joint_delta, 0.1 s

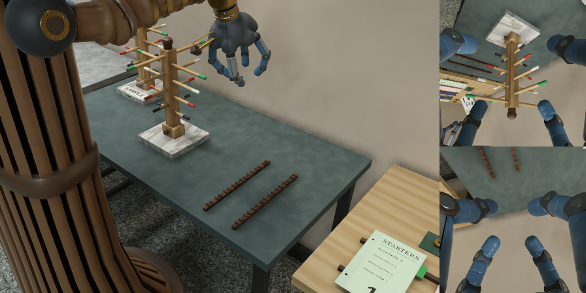R joints -1 -39 16 135 10 -75 -30, 343 -355 1197, 37 -7 -93, 88 35 33, 60, tips 0 -40 179, 40 0 178, 0 40 179, -39 0 179. L joints -49 -54 42 120 64 -58 -109, 332 324 1166, 24 -49 -84, 37 84 -39, 120, tips 0 70 179, 70 0 179, 0 -70 179, -69 0 179. Torso joints 842. Camera -573 -857 1657, 70 44 -56, 53 -84 1

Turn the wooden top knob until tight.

done
